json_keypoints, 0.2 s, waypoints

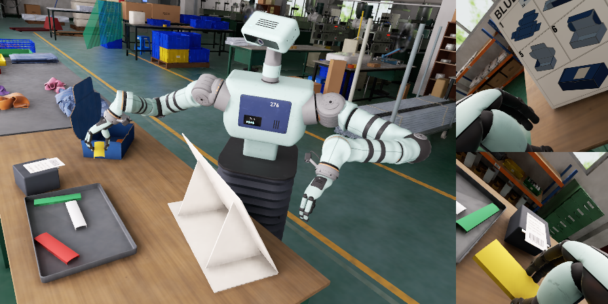R 274 -582 923, 0 0 -100, 54 -84 0, 31, tips 13 17 104, 17 60 105, 3 60 105. L 461 192 942, 0 0 -100, -93 38 0, 32, tips 12 -17 104, 18 -61 105, 4 -62 105. Base. Camera 1299 93 1462, -90 -16 -40, -22 97 10
{"right": {"points": [273.4, -581.9, 1042.8, 259.9, -560.1, 922.8, 287.1, -603.0, 922.7], "thumb": [12.6, 16.8, 104.3], "index": [17.2, 60.0, 104.9], "middle": [3.2, 60.4, 104.8]}, "left": {"points": [460.7, 191.8, 1061.8, 436.9, 201.6, 941.8, 485.0, 182.1, 941.9], "thumb": [12.4, -17.1, 104.3], "index": [17.5, -61.4, 104.8], "middle": [3.6, -61.7, 104.9]}, "base": [0.0, 0.0, 0.000]}

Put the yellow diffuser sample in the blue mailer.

{"right": {"points": [181.6, -615.0, 1041.9, 173.7, -598.4, 921.9, 188.4, -632.0, 921.9], "thumb": [13.9, 34.1, 100.4], "index": [16.9, 49.1, 102.4], "middle": [3.5, 54.6, 103.1]}, "left": {"points": [460.7, 192.1, 1061.8, 437.0, 201.9, 941.8, 485.0, 182.5, 941.9], "thumb": [12.6, -17.3, 104.4], "index": [17.5, -61.7, 104.8], "middle": [3.7, -61.8, 104.9]}}
